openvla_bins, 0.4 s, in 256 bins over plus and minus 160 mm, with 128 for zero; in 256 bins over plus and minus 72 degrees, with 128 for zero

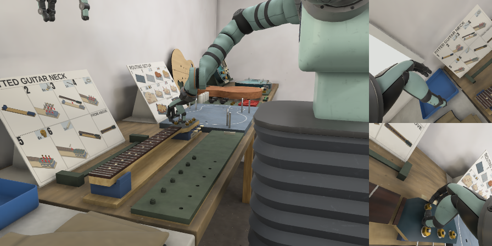R -33 3 1171, 0 97 24, -73 -16 66, 10, tips 11 22 90, 15 51 93, 5 38 53. L -227 -209 598, 0 97 24, 94 8 -32, 70, tips 12 2 105, 18 -80 105, 3 -81 105. Base. Camera 329, 0 -97 -24

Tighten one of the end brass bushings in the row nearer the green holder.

128 128 128 128 128 128 30 131 130 128 128 129 127 128 128 133 128 128 128 128 128 128 221 128 128 128 128 128 128 128 128 128 128 128 128
